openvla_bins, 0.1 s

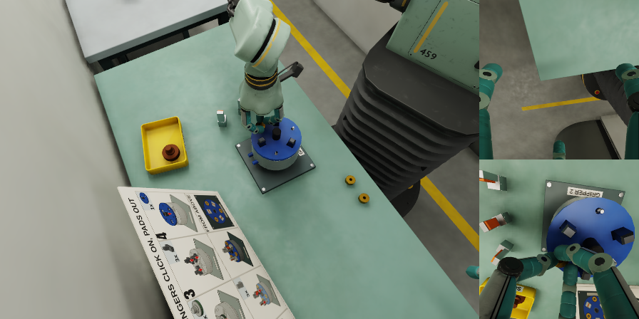R 49 -88 656, 6 43 90, 7 90 -43, 11, tips 0 -9 144, 13 -6 145, -1 17 144. L 415 219 391, 6 43 90, -73 -60 34, 142, tips 0 82 147, 71 -41 147, -71 -41 147. Base. Camera 689, -6 -43 -90

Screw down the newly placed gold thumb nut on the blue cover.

128 128 127 128 128 128 0 128 125 129 132 128 130 127 132 130 128 128 128 128 128 128 255 128 128 128 128 128 128 128 128 128 128 128 128
